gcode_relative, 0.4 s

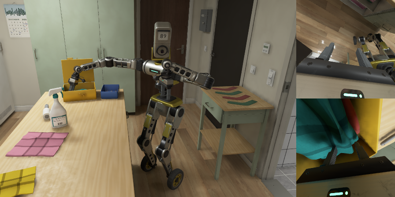R 567 -570 60, 42 -2 -91, 66 69 29, 55. L 359 330 222, 0 1 -100, -40 -92 -1, 70. Base. Camera 1404 1195 746, -66 -65 -37, -70 71 1

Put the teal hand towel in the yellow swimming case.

T1 G91 G1 X0.2 Y-0.8 Z-3.7
